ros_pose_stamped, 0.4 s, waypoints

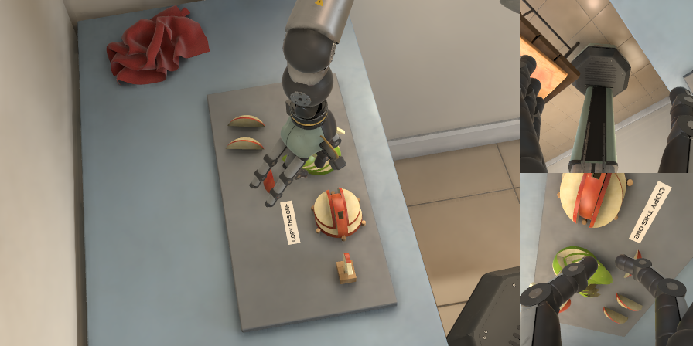R 255 -550 117, 0 0 -100, 93 -36 0, 17, tips 0 -18 145, 23 103 129, 0 16 147, -23 103 129. L 485 -19 333, 0 0 -100, 0 -100 0, 126, tips 0 76 145, 23 -74 147, 0 -74 147, -23 -74 147. Base. Camera 883 -119 1270, -41 -36 -84, -57 82 -8
right_pose: {position: {x: 0.2548, y: -0.5498, z: 0.1169}, orientation: {x: -0.825, y: -0.565, z: 0.002, w: 0.000}}
right_gripper: {position: 0.0168}
right_thumb: {thumb_x: 0.0000, thumb_y: -0.0181, thumb_z: 0.1445}
right_index: {index_x: 0.0230, index_y: 0.1025, index_z: 0.1289}
right_middle: {middle_x: 0.0000, middle_y: 0.0165, middle_z: 0.1466}
right_ring: {ring_x: -0.0230, ring_y: 0.1025, ring_z: 0.1289}
left_pose: {position: {x: 0.4850, y: -0.0187, z: 0.3332}, orientation: {x: -1.000, y: 0.000, z: 0.001, w: 0.000}}
left_gripper: {position: 0.1261}
left_thumb: {thumb_x: 0.0000, thumb_y: 0.0757, thumb_z: 0.1449}
left_index: {index_x: 0.0230, index_y: -0.0741, index_z: 0.1465}
left_middle: {middle_x: 0.0000, middle_y: -0.0741, middle_z: 0.1465}
left_ring: {ring_x: -0.0230, ring_y: -0.0741, ring_z: 0.1465}
base: {forward: 0.0000, left: 0.0000, turn_left: 0.000}

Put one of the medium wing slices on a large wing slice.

right_pose: {position: {x: 0.2538, y: -0.6593, z: 0.1152}, orientation: {x: -0.669, y: -0.743, z: 0.004, w: -0.002}}
right_gripper: {position: 0.0170}
right_thumb: {thumb_x: 0.0000, thumb_y: -0.0181, thumb_z: 0.1444}
right_index: {index_x: 0.0230, index_y: 0.1026, index_z: 0.1288}
right_middle: {middle_x: 0.0000, middle_y: 0.0166, middle_z: 0.1466}
right_ring: {ring_x: -0.0230, ring_y: 0.1026, ring_z: 0.1288}
left_pose: {position: {x: 0.4852, y: -0.0187, z: 0.3331}, orientation: {x: -1.000, y: 0.000, z: 0.001, w: 0.001}}
base: {forward: 0.0001, left: 0.0001, turn_left: 0.000}
